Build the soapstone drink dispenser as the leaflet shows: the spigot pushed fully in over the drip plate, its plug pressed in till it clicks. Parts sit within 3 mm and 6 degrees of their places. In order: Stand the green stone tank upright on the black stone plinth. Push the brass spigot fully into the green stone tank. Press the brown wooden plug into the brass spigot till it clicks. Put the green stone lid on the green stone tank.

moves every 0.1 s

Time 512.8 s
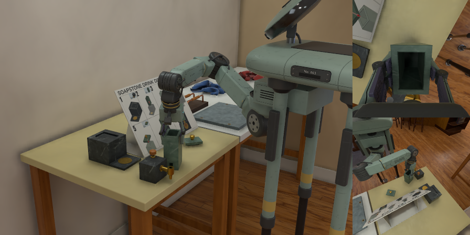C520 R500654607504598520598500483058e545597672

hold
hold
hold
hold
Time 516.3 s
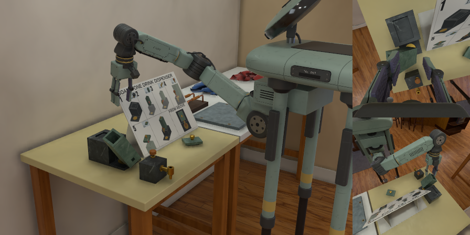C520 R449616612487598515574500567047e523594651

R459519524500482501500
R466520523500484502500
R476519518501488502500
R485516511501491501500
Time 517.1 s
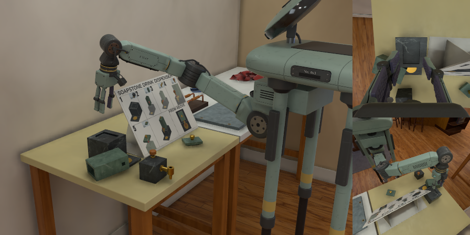C520 R433626622483598511552500585047e519601651

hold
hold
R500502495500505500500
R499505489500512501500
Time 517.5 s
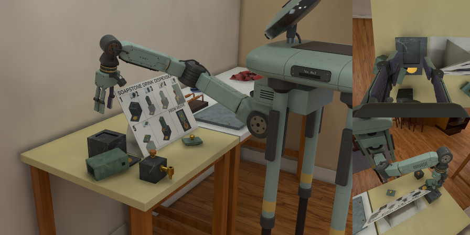C520 R433626621483598511555500583047e518601650

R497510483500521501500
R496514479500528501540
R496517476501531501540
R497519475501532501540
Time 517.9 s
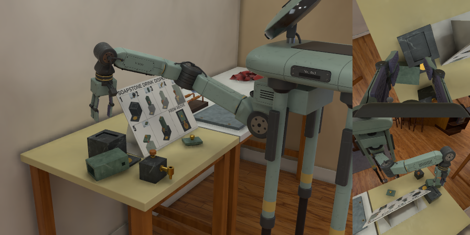C520 R431632612487598518583501556053e514601643

R497521474500533501540
R496521475501533501540
R495521475501533501532
R496521475501532501500
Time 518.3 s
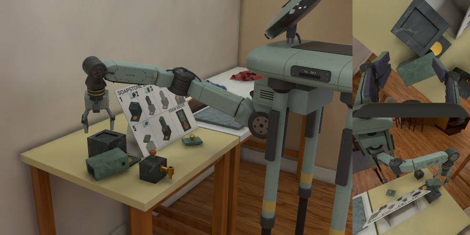C520 R430641601497597523600501508087e507605632

R497522476501533501500e488505471
R496522477501533501500e489506470
R496522478501533501500
R498524479501532500500
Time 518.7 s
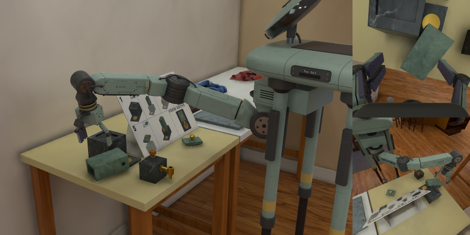C520 R428650592507597524593502464102e502609618

R498525481501531500500
R498524483501529500500
R500521488501523500500
R501515494501516500500
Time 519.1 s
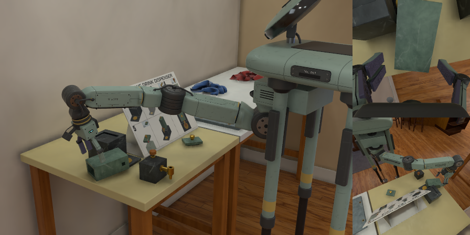C520 R428662583518596520565503424102e499615608

R501508498500508500500
R500501499500502500500
hold
R500500500
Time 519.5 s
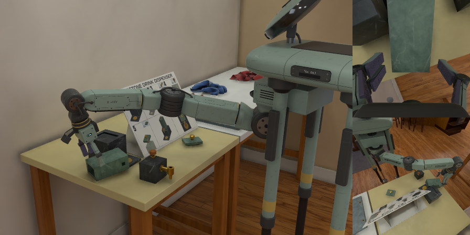C520 R428664583520596519559503419102e498617607

hold
R501503501
R502507501
R503514502500500501500
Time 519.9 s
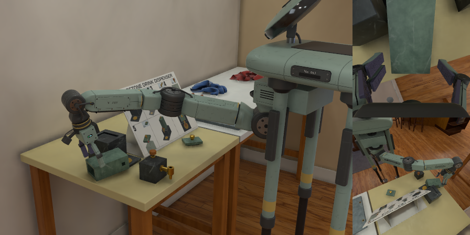C520 R428665583520596519559503420102e498617608

R504519504e501500516
R504520504500499500500
R504517503
R503514502
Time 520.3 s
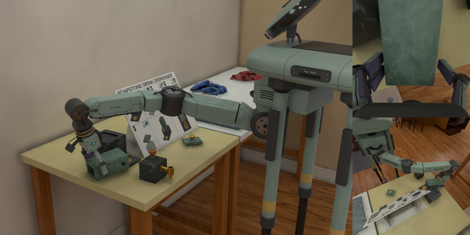C520 R430674585519596519560504420102e499619615

R501510502
R501505501
hold
hold
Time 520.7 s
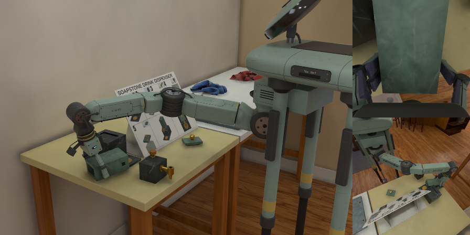C520 R431676585519596519560504420102e499620616

R500500500500500500467
hold
hold
hold
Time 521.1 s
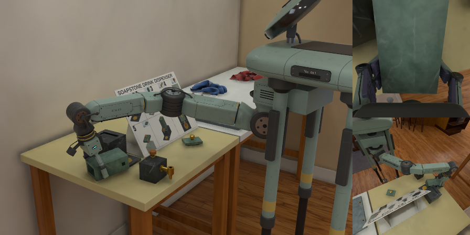C520 R431676585519596519560504420086e499620616

hold
hold
hold
hold
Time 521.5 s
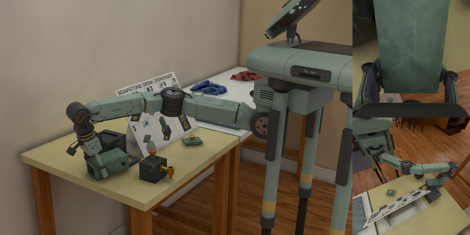C520 R431676585519596519560504420080e499620616

hold
hold
R501495499
R502489499
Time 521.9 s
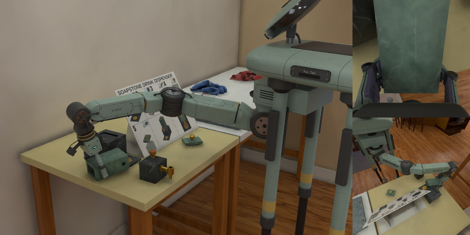C520 R431676585519596519560504420080e499620616

R504481499
R506475498
R506473496
R506478496502500498500
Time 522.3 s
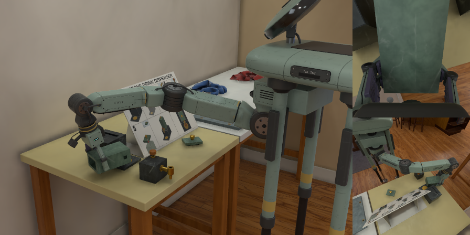C520 R433667584518597518560504420080e500615618

R504486498e502491494
Re500496495
hold
hold
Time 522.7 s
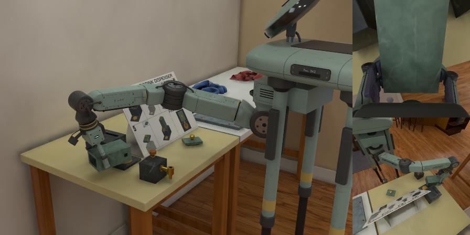C520 R433666584518597518560504420080e500614618

hold
R501496499502500498500
R501491499
R502483499
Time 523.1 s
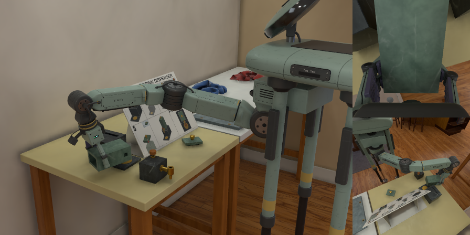C520 R433665584519596519560504420080e500613617

R504472500
R507462500500500499500
R515456504497499502500
R525456508494498506500e525472545
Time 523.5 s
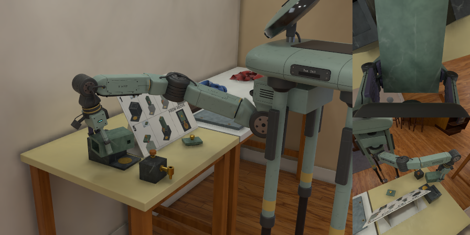C520 R438649584514598515561504420080e503606621

R532462514491497509500e534475560
R536471516489496509500e540484564
R536480517488496509500e542494562
R535486518488496509500e544503559
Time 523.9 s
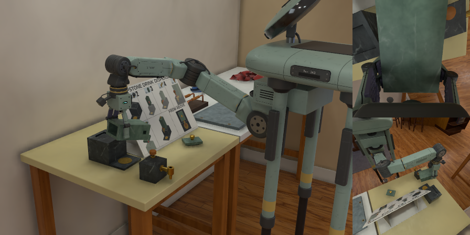C520 R453639592495600497565501424080e519599650

R534490518488497509500e544510554
R533492519488497509500e546516550
R535494520488496509500e549522547
R537495522487496509500e553531545
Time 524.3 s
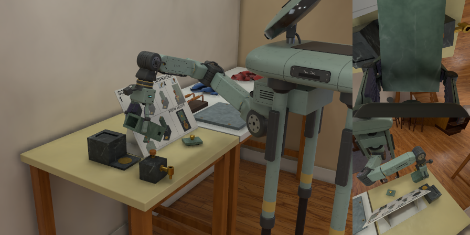C520 R466638599480596479568498427079e539606673

R538496522488496508500e553536539
R537498522489497507500e553538532
R532499519491498505500e546533523
R524499515495498503500e533524514
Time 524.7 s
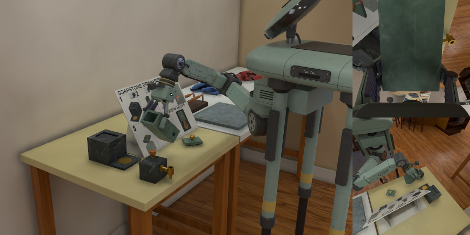C520 R483638610469586461572494431080e562623687

R514498508498499501500e519513507
R505497503e507504503
Re502499501
Re502497501
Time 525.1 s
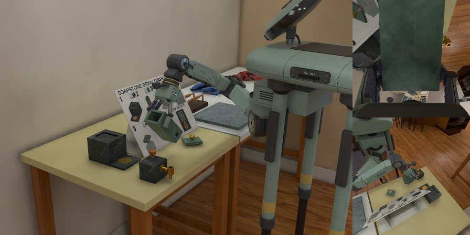C520 R485639611468586459572494431080e566626689

Re502498501
R501496500500500499500e501497501
R501496500e502497501
R501498500501499500500e502497501
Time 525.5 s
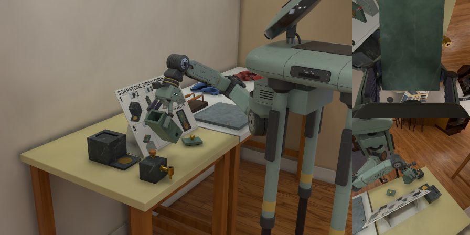C520 R485639611468585458573494432080e566626689

R502501499499497501500e507499502
R504504496496494503500e515503504
R507508493493490506500e525507506
R509511491490488509500e533509506
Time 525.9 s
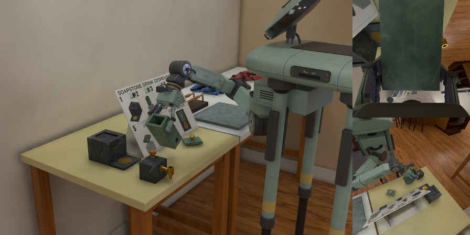C520 R487643609467578447581494441080e573629690

R509511492487488510500e538509505
R508508493485489511500e538509503
R506505496483493512500e538507500
R502501501483498512500e537506499
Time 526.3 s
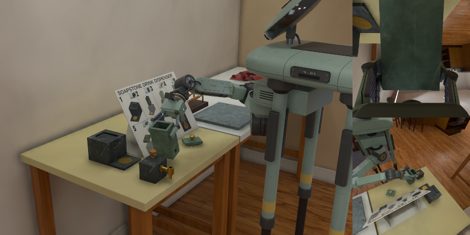C520 R489647606464558427588497453080e589635692

R499499506484502511500e535506498
R498499510487505509500e531504497
R497498511490506507500e525502497
R498497508494504505500e516499498
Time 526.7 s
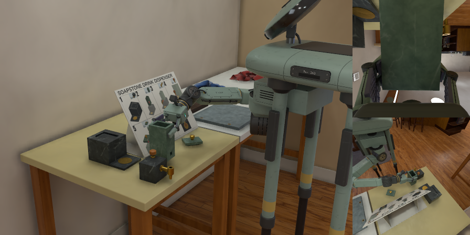C520 R488648609452535420586499448080e601639690

R500497504e507498499
Re502498500
Re501500500
Re501500501
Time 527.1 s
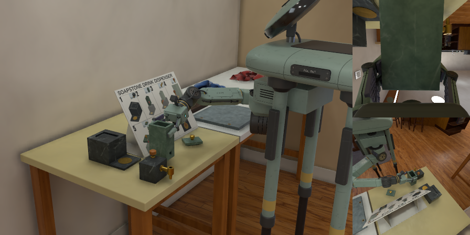C520 R488648610450533420585500447080e603638690

hold
hold
R500500500
R500506499
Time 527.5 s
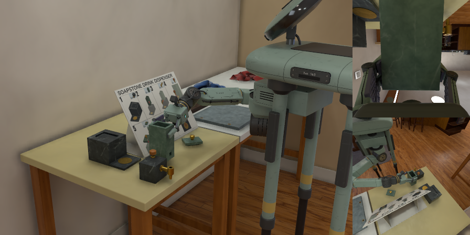C520 R488649610450533420585500447080e603638690

R500509500
R501509500500501500500
R501507501
R501505501
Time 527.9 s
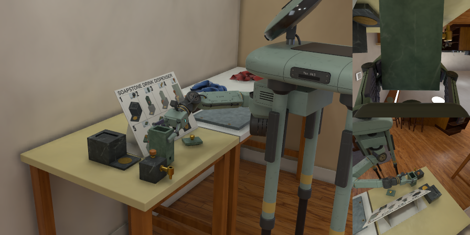C520 R488653610449533420584500446080e603641690

R501504501
R501502500500500501500
R501500500
hold
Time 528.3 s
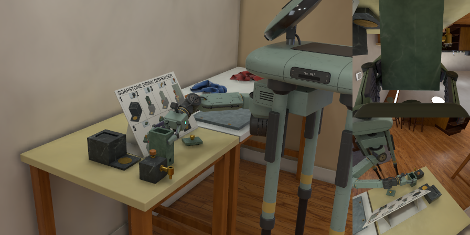C520 R488655610449533420584500446080e604642690

hold
R500500500500500500522
hold
hold
hold
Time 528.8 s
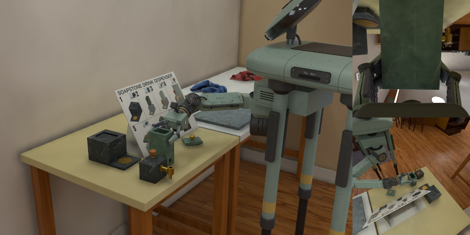C520 R488655610449533420584500446090e603642690

hold
hold
hold
hold
R501491501
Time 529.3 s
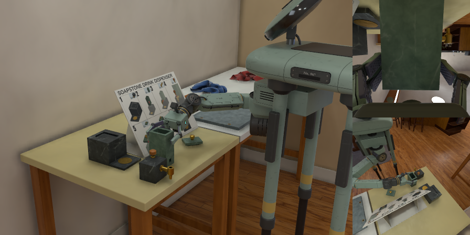C520 R488655610449533420584500446102e603642690

R501481501501499500500
R499475500506492497500
R498473497511485494500
R497477495517480492500
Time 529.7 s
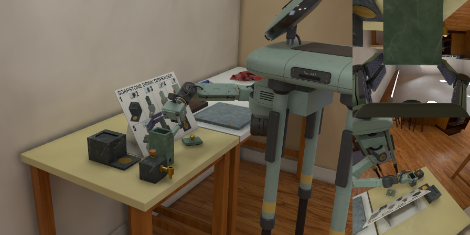C520 R488645610460542418590501456102e596633691

R498481495521476492500
R498485495522475494500e444452491
R498486495523474497500e446452484
R498487495524474499500
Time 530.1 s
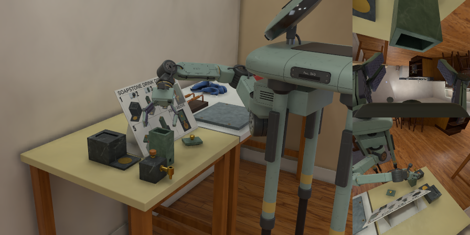C520 R487638608494570429600502493102e572611687

R498488496524475501482e452468478
R498488496524475503500e454480479
R498489497524474505500e458485478
R501491498523475508500
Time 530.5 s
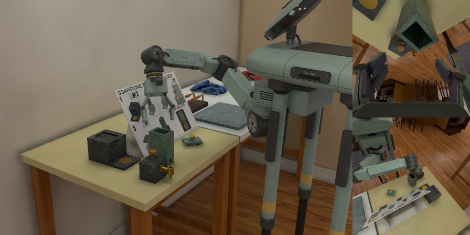C520 R486633606512591460595502532090e553601678

R504493500522475510500
R507501503521475512500
R508508506520474514500
R508513508518476515500
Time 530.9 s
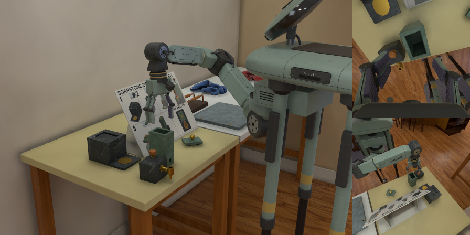C520 R489633607503600494575502566084e550593672

R507515508515477515500
R504514505511482512500
R501512503507488509500
R500507502503494505500
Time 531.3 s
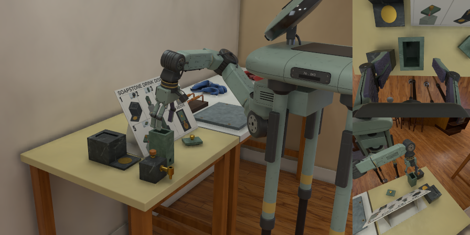C520 R491639610483598509554501584084e554595675

R500502501501498501500
hold
R500500499500500500500
hold
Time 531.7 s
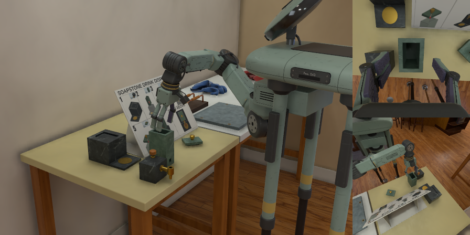C520 R491639610481598510552501585084e555595676

R500504500
R499510501
R497517502
R496522503500501499500
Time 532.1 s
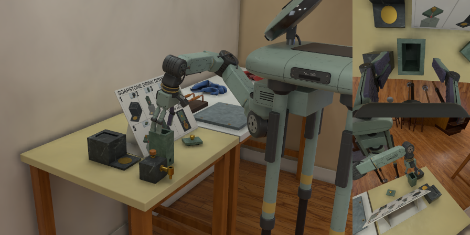C520 R490643610481598510552501585084e554597676

R496524503
R496523502
R498517502
R498511501
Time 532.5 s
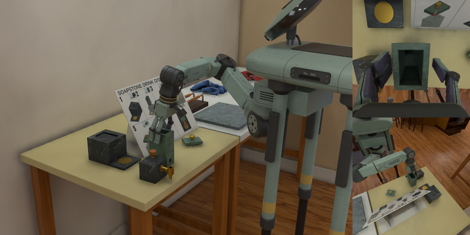C520 R488652611482598510553501585084e553600677

R499505501
hold
hold
R500500500500500500463
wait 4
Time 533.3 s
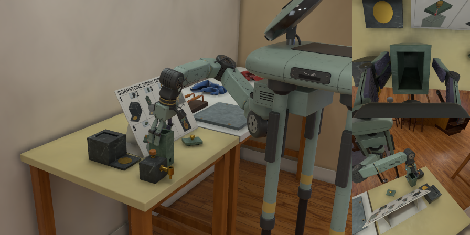C520 R488654611482598510553501585084e553601678

hold
hold
hold
hold
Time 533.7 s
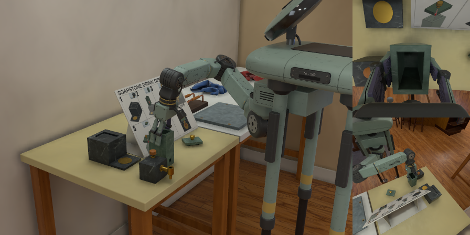C520 R488654611482598510553501585059e553601678

hold
hold
hold
hold
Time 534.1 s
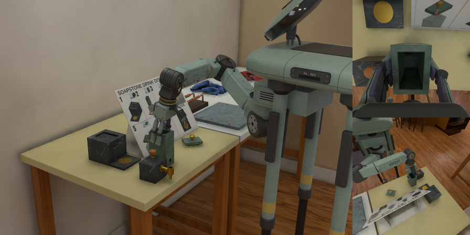C520 R488654611482598510553501585058e552601678

hold
hold
hold
R501492501
R501484501
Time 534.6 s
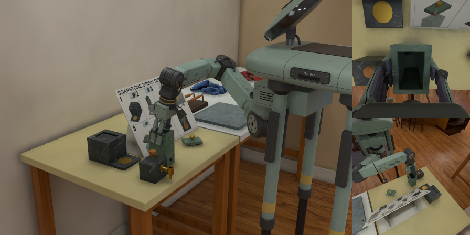C520 R488653612483598510553500585057e553601678

R500477500500500501500
R501474498
R501482498
hold
